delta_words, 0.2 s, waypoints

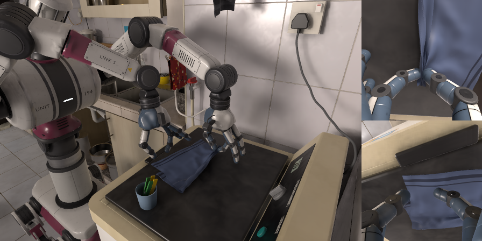R -79 414 601, 13 98 -17, 79 0 62, 33, tips 0 -26 145, 23 100 132, 0 25 146, -23 102 129. L 108 424 627, 0 100 0, -80 0 60, 0, tips 0 10 144, 23 -77 145, 0 -8 146, -23 -78 145. Camera 459, -1 46 89, 100 3 0

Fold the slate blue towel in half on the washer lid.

R down 12 away 1 tipaway 0 open 1t500500500i500504496m500500500 L right 0 tipaway 1t500470480i500498500m500542467r500500500
